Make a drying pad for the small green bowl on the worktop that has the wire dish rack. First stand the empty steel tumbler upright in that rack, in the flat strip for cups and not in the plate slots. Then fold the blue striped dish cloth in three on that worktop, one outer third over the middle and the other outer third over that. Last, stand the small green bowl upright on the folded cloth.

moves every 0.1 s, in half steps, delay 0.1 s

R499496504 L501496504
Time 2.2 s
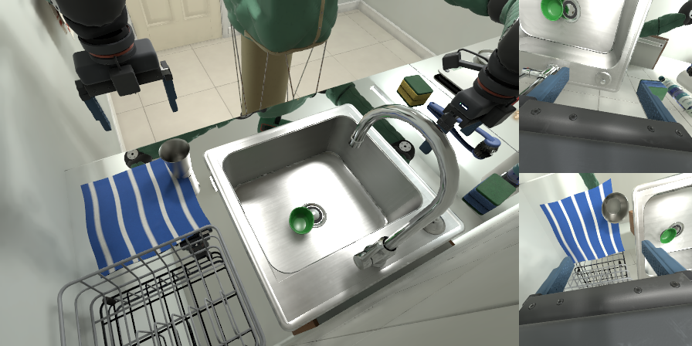C556 R449596342500600500590500544110e372560442 L602608344500600500590500544110e672579447

R500510508498502499500
R500530515493506498500
R499538517491508496500
R499530517493508498500e489556499
R499524517494506500500e494510508
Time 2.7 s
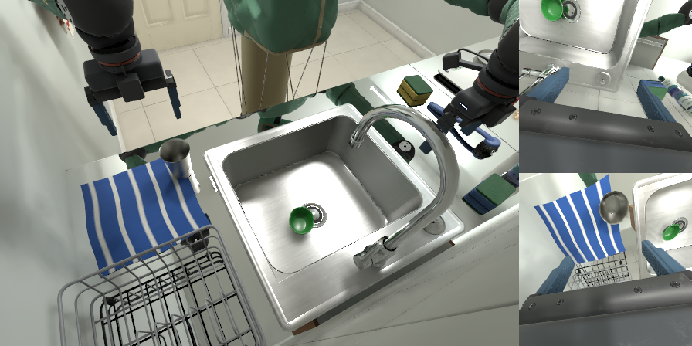C556 R450603344502600495592500540110e369572442 L602608344500600500590500544110e671579446

R500520515494504500500e494488514
R502520514493504498500
R503522512493504498500
R503524510493506498500
R504546515489510497500
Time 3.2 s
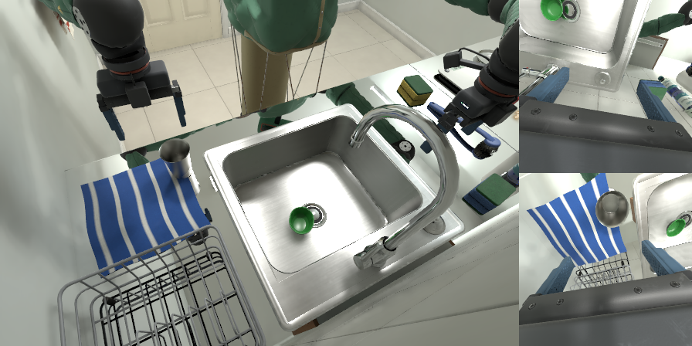C556 R450610346503599489593501536110e367569448 L602608344500600500590500544110e672579447

R505570524484514494500
R507572540481516493500
R508562552481516493500
R510542549484512494500
R507526540488510495500
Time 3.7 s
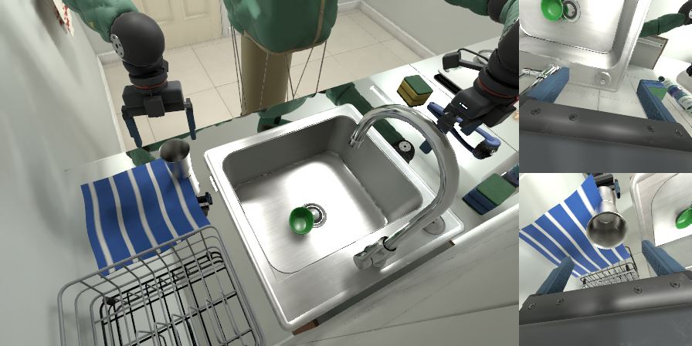C556 R452627355505596474597501522110e365555461 L602608344500600500590500544110e672579447

R505514524
R500502508498502499500
R501498502
hold
hold
